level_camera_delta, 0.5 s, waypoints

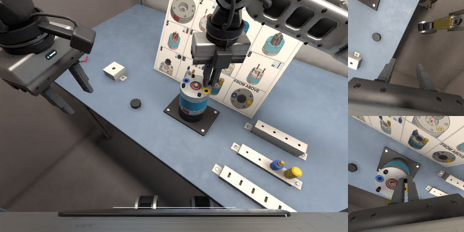R 94 298 302, -1 100 -1, 100 1 7, 9. L -199 247 204, 0 100 0, -36 0 -93, 50. Base. Head 0 57. Camera 441, 0 84 54, 100 0 0

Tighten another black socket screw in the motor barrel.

R500500500500575500499 L500500500 B500500500 E500500
